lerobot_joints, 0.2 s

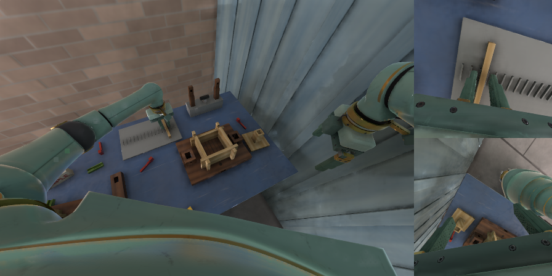R joints 58 61 -48 128 134 -137 31, 363 -279 262, 0 0 -100, -98 17 0, 110. L joints 52 35 -56 69 87 -101 93, 525 303 45, 0 0 -100, -60 80 0, 23. Torso joints 392. Base. Camera 117 12 616, 54 9 -84, 17 -99 0
{"right_j1.pos": 58.5, "right_j2.pos": 60.9, "right_j3.pos": -47.9, "right_j4.pos": 128.2, "right_j5.pos": 133.8, "right_j6.pos": -136.8, "right_j7.pos": 31.3, "right_grip.pos": 100, "left_j1.pos": 51.9, "left_j2.pos": 35.4, "left_j3.pos": -55.7, "left_j4.pos": 69.5, "left_j5.pos": 87.5, "left_j6.pos": -100.6, "left_j7.pos": 93.2, "left_grip.pos": 21, "t1.pos": 391.8, "forward.pos": 0.0, "left.pos": 0.0, "turn_left.pos": 0.0}

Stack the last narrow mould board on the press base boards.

{"right_j1.pos": 58.5, "right_j2.pos": 60.9, "right_j3.pos": -47.9, "right_j4.pos": 128.2, "right_j5.pos": 133.8, "right_j6.pos": -136.7, "right_j7.pos": 31.3, "right_grip.pos": 100, "left_j1.pos": 51.0, "left_j2.pos": 34.6, "left_j3.pos": -55.8, "left_j4.pos": 67.4, "left_j5.pos": 85.5, "left_j6.pos": -98.1, "left_j7.pos": 91.1, "left_grip.pos": 21, "t1.pos": 391.8, "forward.pos": 0.3, "left.pos": 0.0, "turn_left.pos": 0.0}
